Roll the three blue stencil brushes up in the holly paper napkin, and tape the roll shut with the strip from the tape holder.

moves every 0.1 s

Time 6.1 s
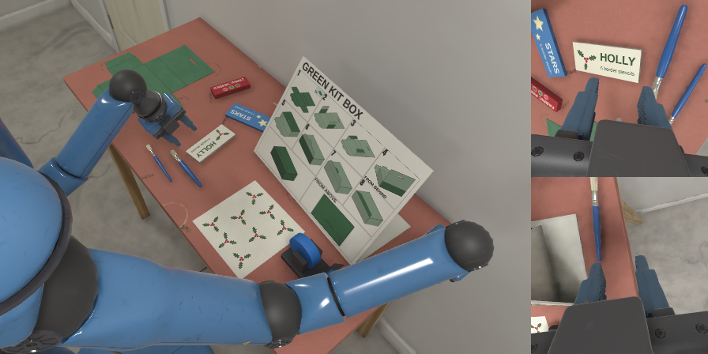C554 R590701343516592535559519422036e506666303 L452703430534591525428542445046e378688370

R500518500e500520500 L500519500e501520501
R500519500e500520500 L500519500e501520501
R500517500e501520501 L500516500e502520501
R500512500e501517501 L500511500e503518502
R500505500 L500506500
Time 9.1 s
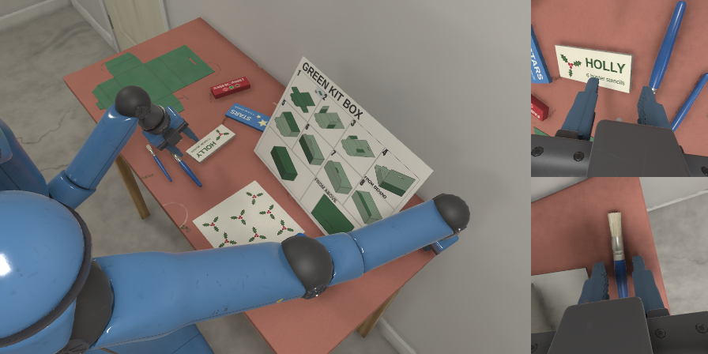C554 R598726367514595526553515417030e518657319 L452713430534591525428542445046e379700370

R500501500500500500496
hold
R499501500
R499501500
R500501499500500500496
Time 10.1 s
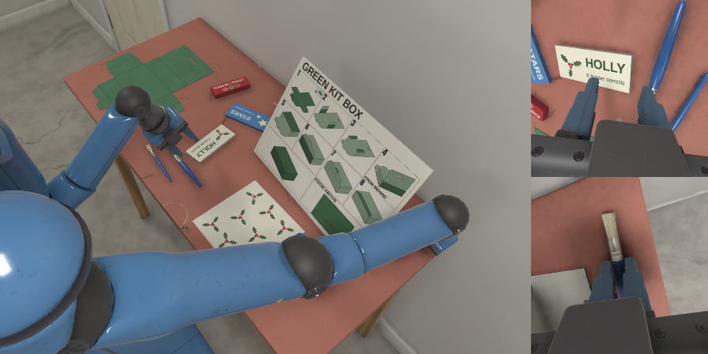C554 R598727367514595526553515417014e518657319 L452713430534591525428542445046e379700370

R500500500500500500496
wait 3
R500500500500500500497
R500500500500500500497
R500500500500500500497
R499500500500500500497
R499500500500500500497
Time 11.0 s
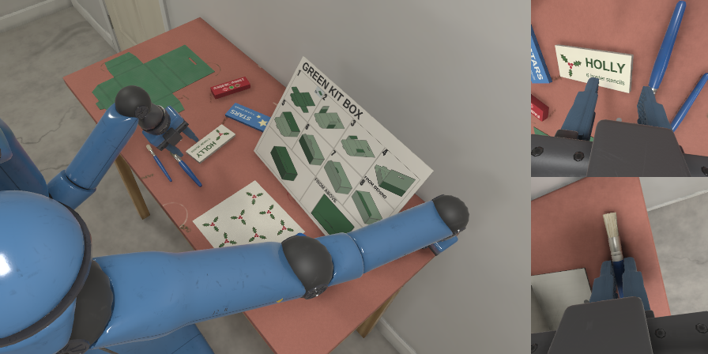C554 R598727367514595526553515417012e518657319 L452713430534591525428542445046e379700370

R500500500500500500497
R500500500500500500497
R500500500500500500497
R500500500500500500497
R500500500500500500497
R500499500500500500497
R500493499500500500497
R500486497500500500497
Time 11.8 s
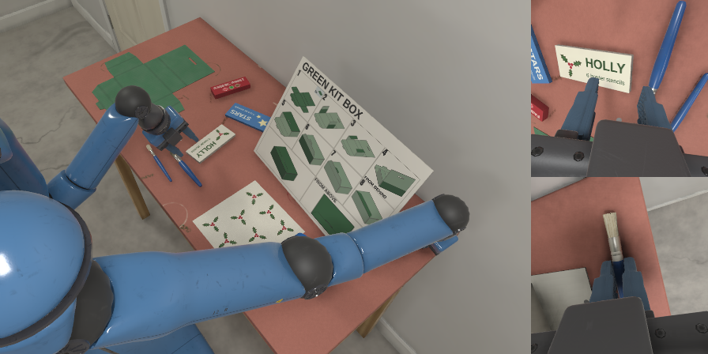C554 R598726367514595526553515417012e518657319 L452713430534591525428542445046e379700370

R499483493500500500497
R498481489500500500497
R498483486500500500497
R498485483500500500497
R497490483500500500497
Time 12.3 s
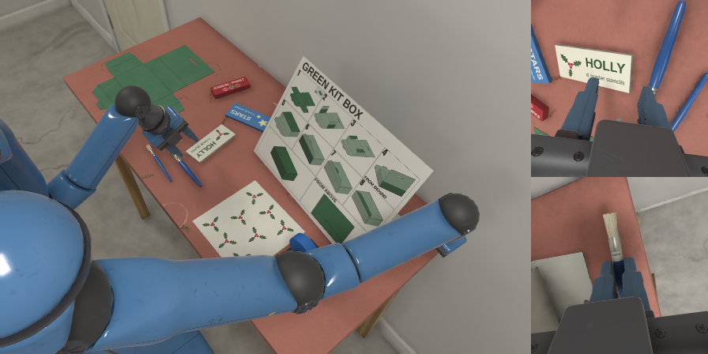C554 R597717360515595526553515417012e515664315 L452713430534591525428542445046e379700370

R498493485500500500497
R498497491500500501497
R499498498500500500497
R500500500500500500505
hold
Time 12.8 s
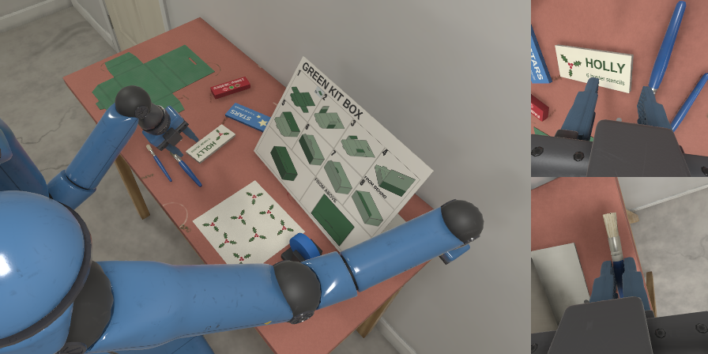C554 R597715356514595527553515417012e514666312 L452713430534591525428542445046e379700370

hold
R500499500
R500498500
R500496500 L500500500
R500493500e500494500 Le497494498
R500491500e500490500 Le495489496
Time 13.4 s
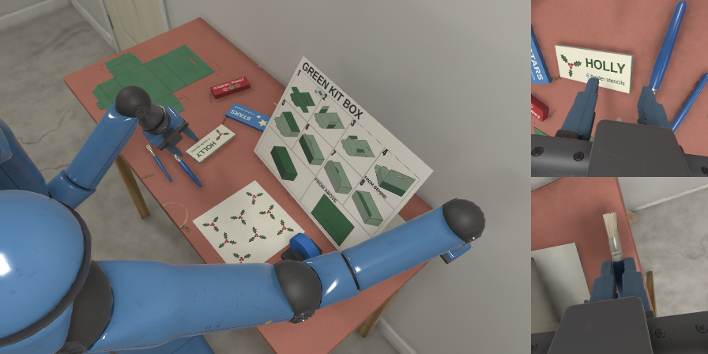C554 R597713356514595527553515417012e514665312 L452713430534591525428542445046e379699370

R499489500e499488500 Le494487495
R499488500e499488500 Le494487495
R500485500e500486500 Le494485495
R500484500e500484500 L500501500e494483495
R500482500e500482500 Le493481495
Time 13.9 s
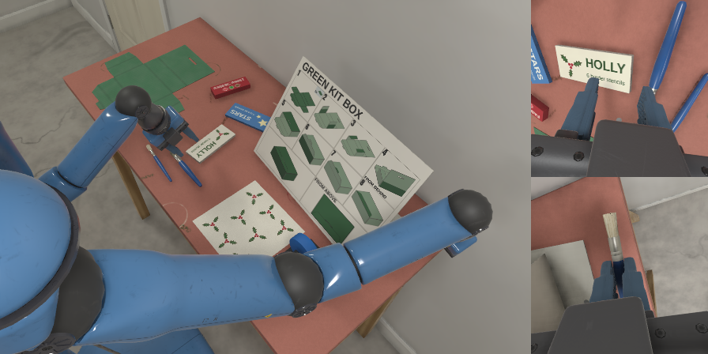C554 R597706356514595527553515417012e514657312 L452713430534591525428542445046e376691368

R500481500e500481500 Le494480495
R500480500e500481500 Le494480495
R499479500e500481500 Le495480496
R499478500e500481500 Le495479496
R500478500e500480500 Le496479496
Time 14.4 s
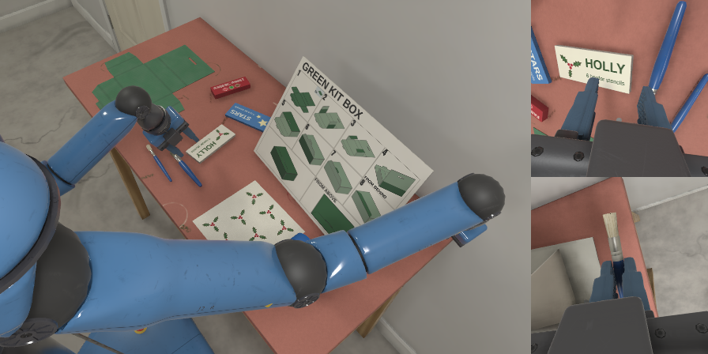C554 R597696356514595527553515417012e514646312 L452713430534591525428542445046e373680365

R500479500e500480500 Le496479497
R500479500e500480500 Le497479497
R500479500e500480500 Le497479498
R500480500e500480500 Le498479498
R500481499e500480500 L499499500e498479499
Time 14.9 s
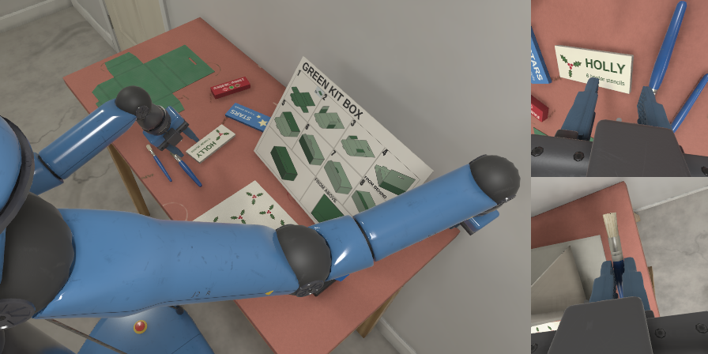C554 R597683356514595527553515417012e514635312 L452714430534591525428542445046e371668364

R500483499e499481500 Le498480499
R499485500e499482500 L500499500e499481500
R499487500e499485500 Le500484500
R500489500e500488500 Le500488500
R500491500e500491500 L500499500e500492500
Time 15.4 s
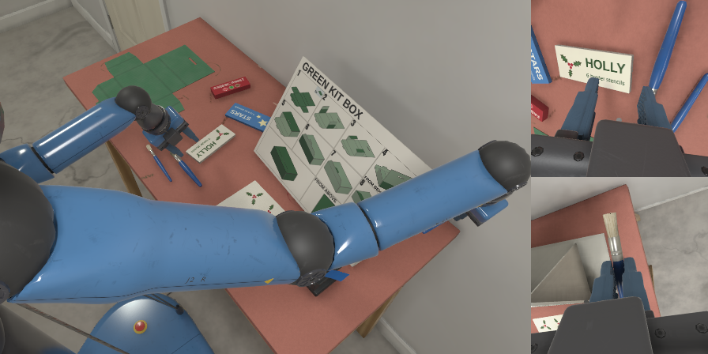C554 R597675356514595527553515417012e514626312 L452713430534591525428542445046e371658364

R500492500
R500494500e500496500 L500498500e500496500
hold
hold
hold
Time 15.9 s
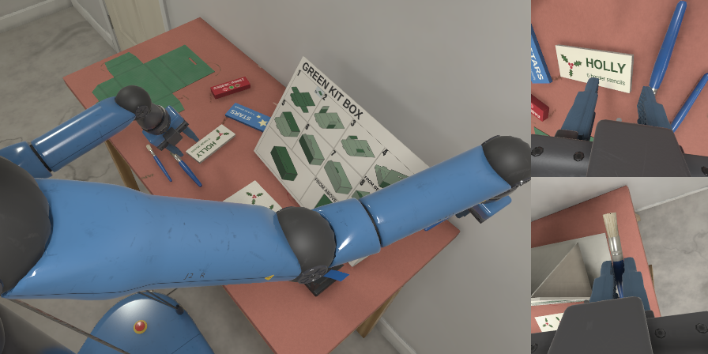C554 R597673356514595527553515417012e514624312 L452713430534591525428542445046e371657364

hold
R497500498500499499500 L499500500500500501500
R494500495500497499500 L498500500
R491501493500496499500 L497499499499500502500
R488501492499495499500 L496499499498500502503
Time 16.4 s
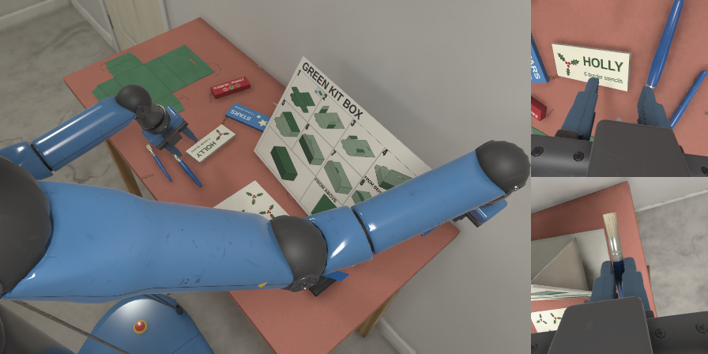C554 R594673354515595527557514419012e511627311 L451713430532592524427540445046e371657364

R484503491499493498500 L495500500498501503500
R481504489499492498500 L494500499497501504500
R479504488499491498500 L493500499497500504500
R476503487500489498500 L493500499497501504494
R474505487500488497500 L492501499497501504500
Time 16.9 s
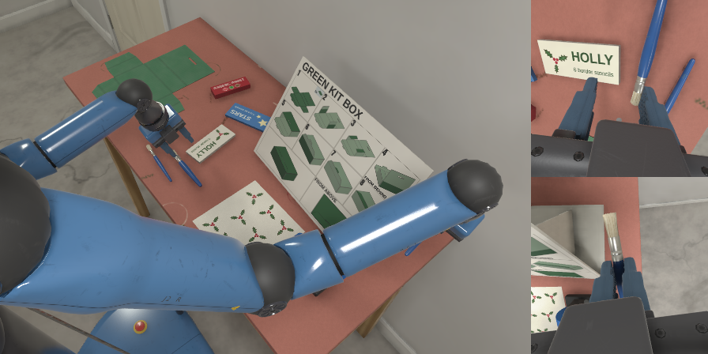C554 R582675347514595529571510431012e502638306 L448713430525595519423531444049e373657365

R472506487499487497500 L491501499497501505493
R470507488499486497500 L491501499496501505500
R469508490499486497500 L491501499496501505500
R470509492499486498500 L492501499497501505500
R471509493499485498500 L492500500497501505497
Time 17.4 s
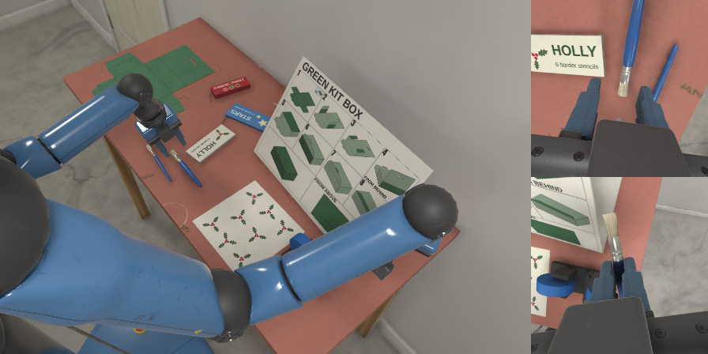C554 R567679342512595530586505450012e487648300 L443714429517598513420522444042e375657366

R471508493499485498500 L492500500497500505500
R470508494499485498500 L492501499497500504500
R470509497499485498500 L492501499497501504500
R469509499499485498500 L493501499497501504500
R466509501499485498500 L493502499498501503500
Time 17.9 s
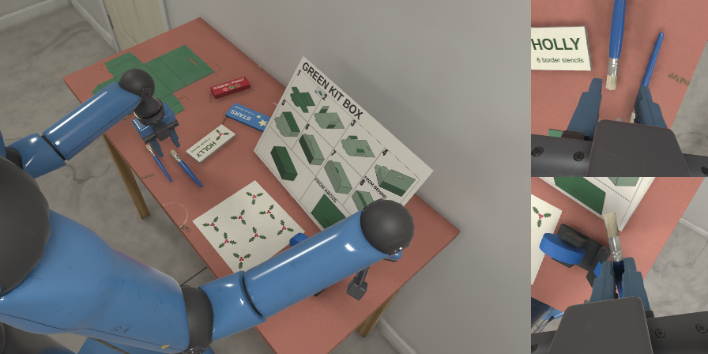C554 R549685340507595531598499480012e474653296 L439715429509599506418511444039e377658368

R465509503499484499500 L493502499498501503497
R465509505499484499500 L493501500498500503500
R466509507500485498500 L494501500498500503505
R466509509500485498500 L494502499498501503500
R465509510499485499500 L495502500498501503500
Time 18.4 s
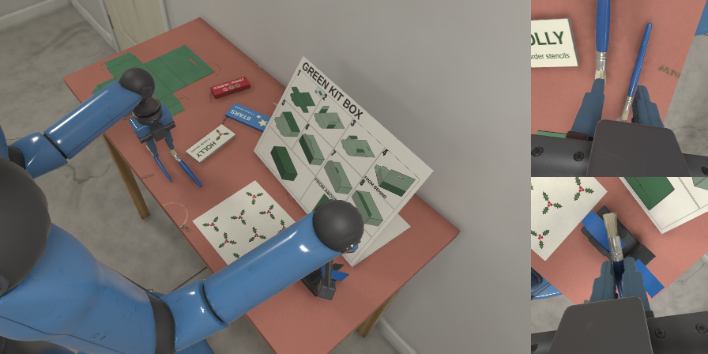C554 R529690344501595531599495510012e460657293 L435716429503600502417504445034e378658368

R467509511499486499500 L495502500
R469510513499486499500 L495502500499500502500
R471511514499487500500 L495502499
R473512515499488500500 L496502499499500501497
R474513516499488500500 L496503500499500501500
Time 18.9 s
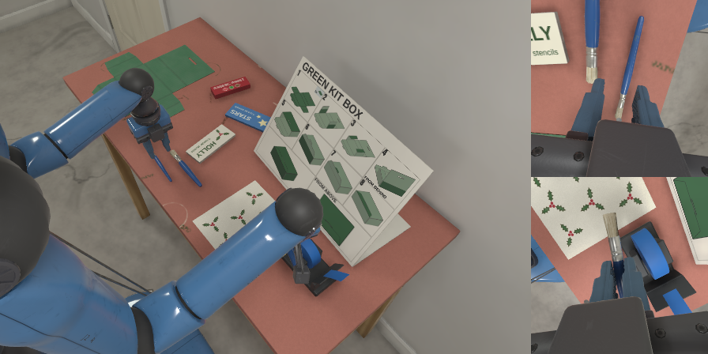C554 R512696352495596528594495535012e452658290 L432717428500600500417501445034e378658369

R474513518499488501500 L496503501499500501496
R472514520499488501500 L497503500
R470516522499488501500 L497503500
R470518524498488502500 L497506499
R472518526498489502500 L497509499
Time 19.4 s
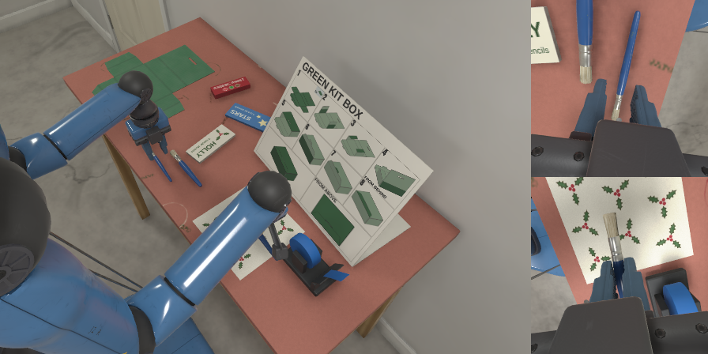C554 R496705364487597522583498556012e451658291 L431720428500600500417500445030e378658368

R476519524499492502500 L497510500
R479520522500494501500 L497511500
R483520518500496501500 L498510500
R488520514 L499508500
R492520511 L500507500
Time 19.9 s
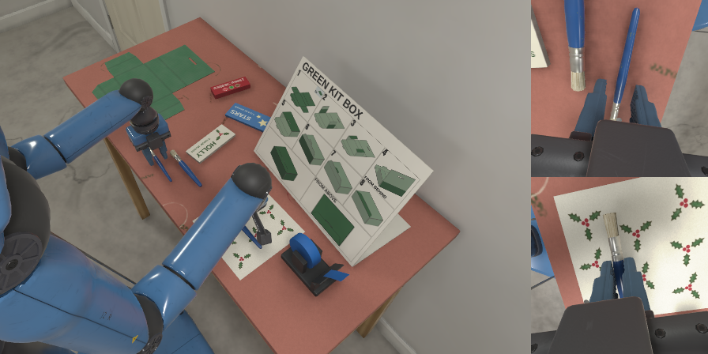C554 R487717374483597520578501562012e453657295 L430726428500600500417500445030e378658368

R494521508 L500506499
R497518505 L500504499
R500514502 L499504500
R500510500 L500503500
R500507499 L500502500
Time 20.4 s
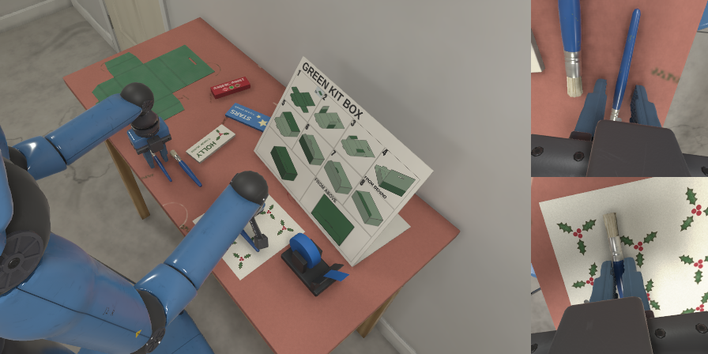C554 R486725376483596520578500562012e453657297 L430728428500600500417500445030e378658368

R500504499
hold
hold
R500501500 L500499500500500500496
R500502500
R500502500
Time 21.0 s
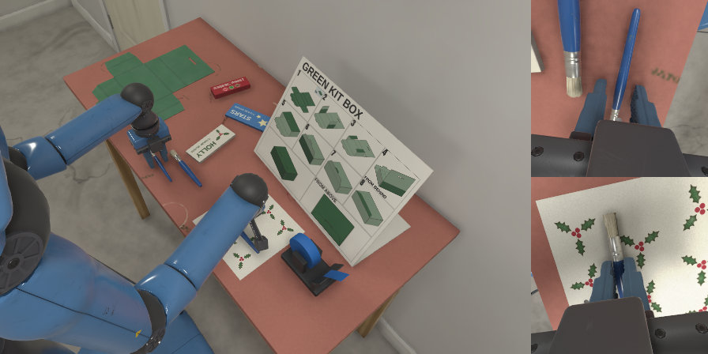C554 R486727376483596520578500562012e454657297 L430728428500600500417500445030e378658368

R500502500
L500500499500500500496
hold
L500500500500500500496
hold
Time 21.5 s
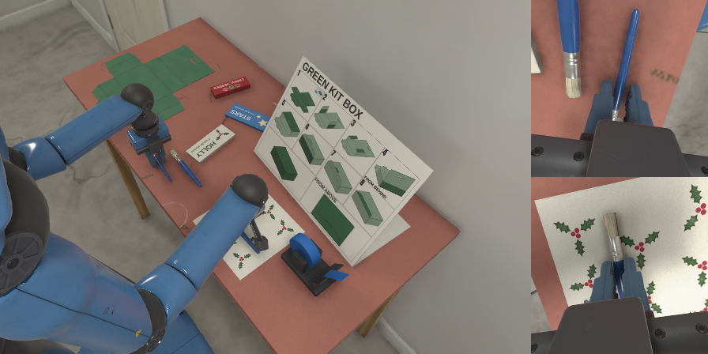C554 R486727376483596520578500562012e454657297 L430728428500600500417500445018e378658368

L500500500500500500496
hold
L500499500500500500496
hold
L500500500500500500497
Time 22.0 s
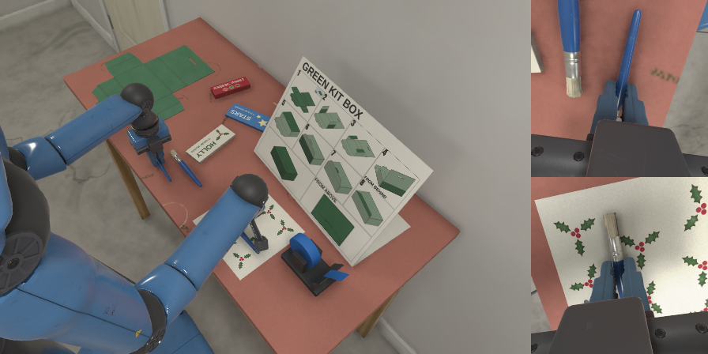C554 R486727376483596520578500562012e454657297 L430728428500600500417500445011e378658368

hold
hold
R500500500500500500514
R500500500500500500503
R500500500500500500508
hold
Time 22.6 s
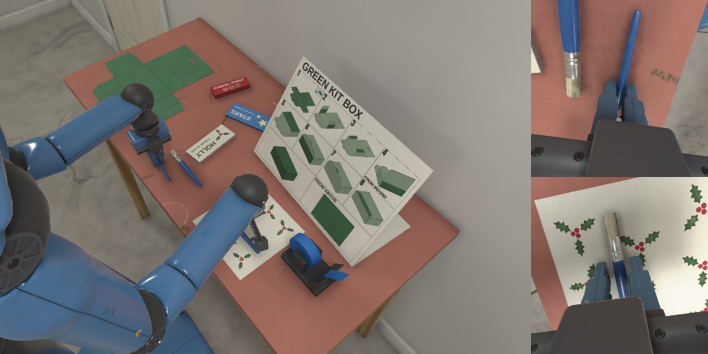C554 R486727376483596520578500562024e454657297 L430728428500600500417500445010e378658368

hold
hold
R500500500500500500505
hold
hold
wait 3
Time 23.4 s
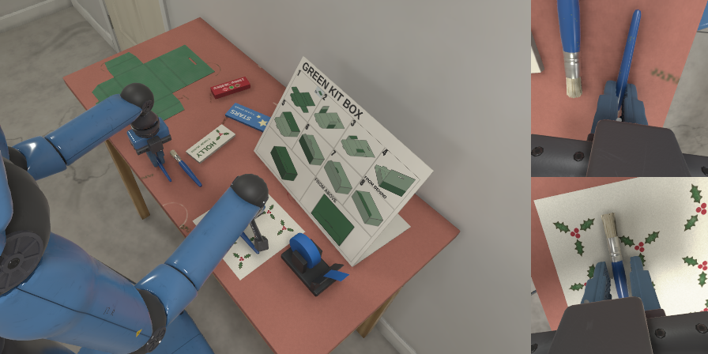C554 R486727376483596520578500562025e454657297 L430728428500600500417500445010e378658368

R499497500 L500494500
R499493500 L501488499
R500489499 L502486497
R501486498 L504485496
R501486498 L509485492500499500500
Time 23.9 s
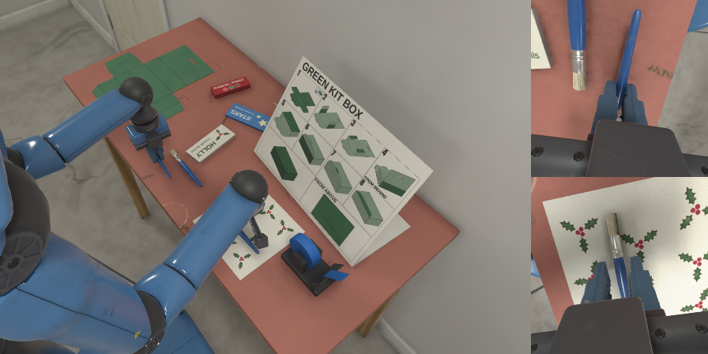C554 R486723376483596520578500562025e453657296 L431722427500600500417500445010e377658368

R502486498 L516486488500498500500
R503487494500500499500 L523486482500497500500
R503489489499500499500 L529487477500497500500
R505490485498500499500 L534490474500496500500
R507490481497500498500 L537492472499496500500
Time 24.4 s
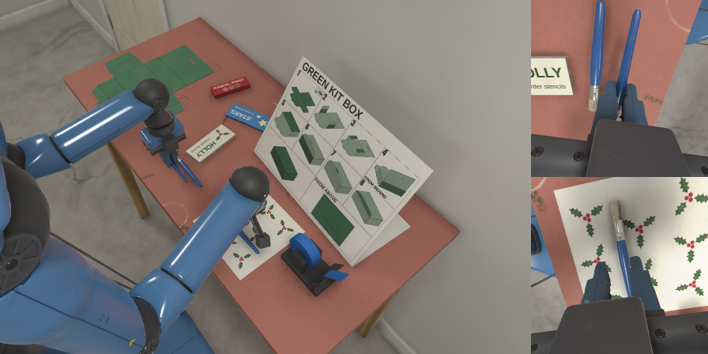C554 R487717372485597519578500562025e452658293 L442716418499600501419500441010e379658371

R508492478497500498500 L538495472499497500500
R508493476498500498500 L537498473
R508493475498500498500 L535500474500499499500
R508494475497500498500 L534502474
R509495477 L533502474
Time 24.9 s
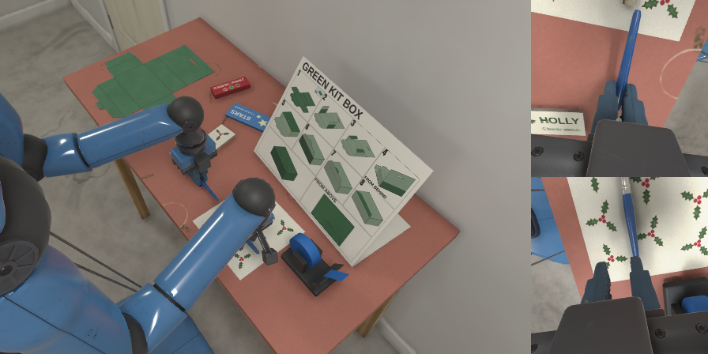C554 R492712358489598515578500562025e448658287 L464714401500600501422500437010e389658375

R509496479499500499506 L533502474
R509497480 L534503474
R509497480499500500504 L534504475
R509496480 L531505476
R510495481500500500505 L528506477
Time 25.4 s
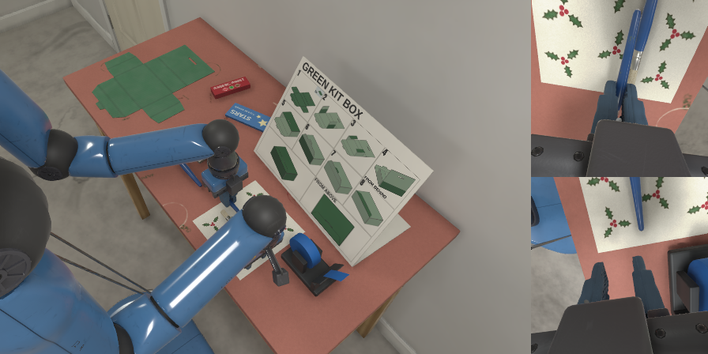C554 R497710346489598514578500562029e444658284 L483717387499600501422500437010e403655376

R510497482 L523507480
R509498484 L518509484
R508499487 L512514489
R506499489 L507518494
R504499491 L503516497
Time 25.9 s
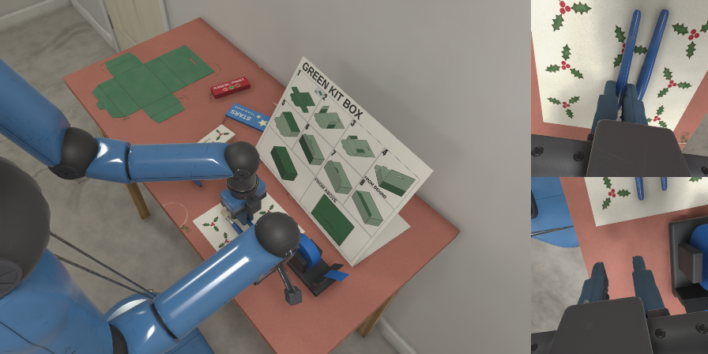C554 R502709338489598514578500562030e443658284 L491724379499600500422500437010e413653375

R503499494 L501511499
R502499497 L500505500
hold
R500500500500500500504 L499500500
hold
